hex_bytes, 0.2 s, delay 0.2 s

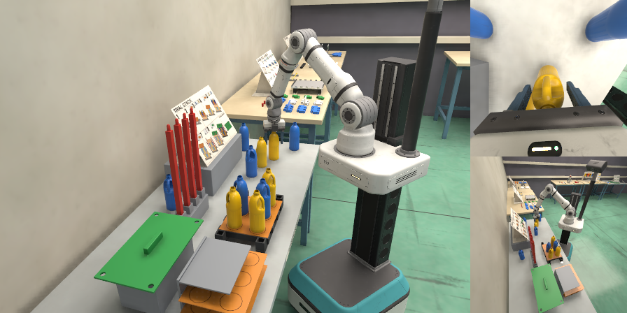R 176 766 1749, 0 100 0, 100 0 3, 72. Base. Camera 868, -2 43 90, 100 5 0

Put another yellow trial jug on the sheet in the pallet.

8028007F98008008006AF800800800
